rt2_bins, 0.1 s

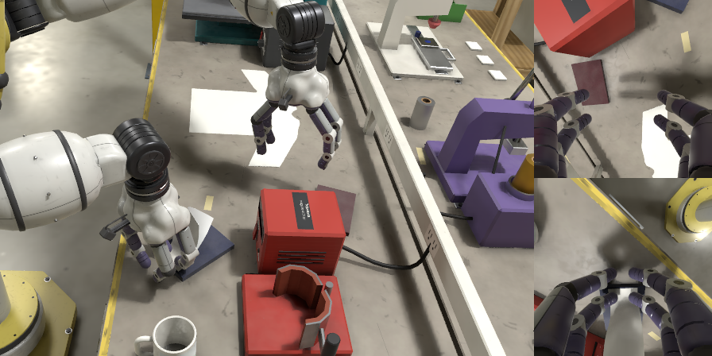R 762 88 915, 3 12 -99, -98 21 0, 23, tips 30 -24 235, 29 24 235, -29 24 235, -29 -24 235. L 842 517 1024, 14 0 -99, -98 -17 -14, 142, tips 30 84 234, 29 -83 234, -29 -83 234, -29 83 234. Camera 1296 -502 1842, -35 68 -64, 83 54 12

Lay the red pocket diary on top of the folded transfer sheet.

0 128 128 128 128 128 128 226 128 128 128 128 128 128 128 128 128 128 128 128 142 131 124 127 131 135 75 128 128 128 128 128 128 128 128 128 128 128 128
